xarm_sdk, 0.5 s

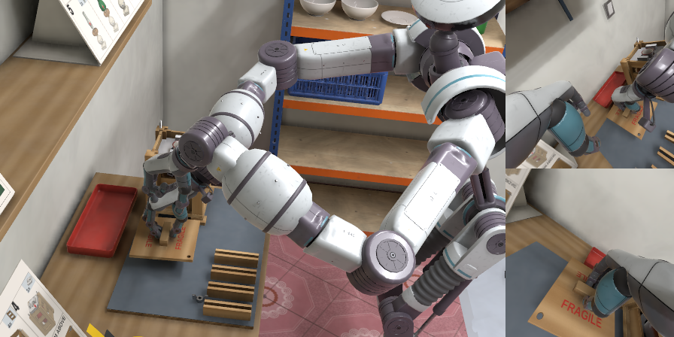R 804 246 90, 0 0 -100, 100 -3 0, 17, tips 22 41 152, 30 78 154, 6 79 154. L 783 393 305, 0 0 -100, -87 50 0, 32, tips 21 -22 153, 22 -94 155, 9 -54 93. Base. Camera 603 1638 1259, -1 -83 -56, -100 -4 7
right.set_servo_cartesian([804.1, 245.5, 90.2, 179.9, -0.2, 88.2])
right.set_gripper_position(122)
right.move_thumb(21.8, 41.3, 152.1)
right.move_index(29.9, 78.3, 153.8)
right.move_middle(6.1, 79.3, 153.8)
left.set_servo_cartesian([782.6, 393.5, 305.5, 179.8, -0.1, -119.8])
left.set_gripper_position(229)
left.move_thumb(21.3, -21.9, 152.9)
left.move_index(21.7, -94.4, 154.8)
left.move_middle(8.7, -54.4, 92.8)
base.move(0.0, 0.0, 0.0)

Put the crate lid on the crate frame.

right.set_servo_cartesian([802.8, 246.0, 108.1, 180.0, -0.1, 88.3])
right.set_gripper_position(17)
right.move_thumb(22.9, 55.7, 147.9)
right.move_index(29.7, 67.9, 150.8)
right.move_middle(6.2, 74.0, 151.9)
left.set_servo_cartesian([782.8, 393.6, 305.2, 179.7, -0.1, -119.8])
left.set_gripper_position(230)
left.move_thumb(21.2, -22.1, 152.9)
left.move_index(21.6, -94.7, 154.8)
left.move_middle(8.7, -54.6, 92.4)
